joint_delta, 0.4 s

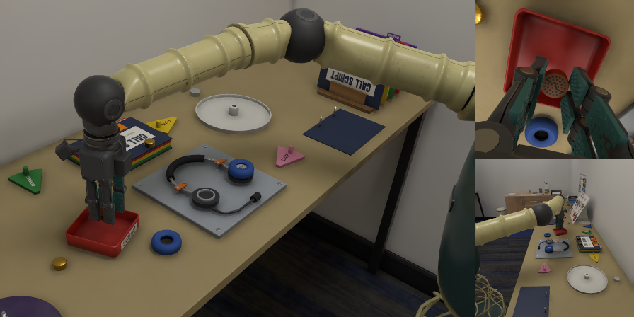R joints 99 -2 81 64 103 86 -119, 814 251 69, -1 0 -100, 8 -100 0, 27. Torso joints 506. Base. Camera 325 985 761, 26 -80 -54, -93 -36 9

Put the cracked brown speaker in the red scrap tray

R479494487492487481498492 B500500500
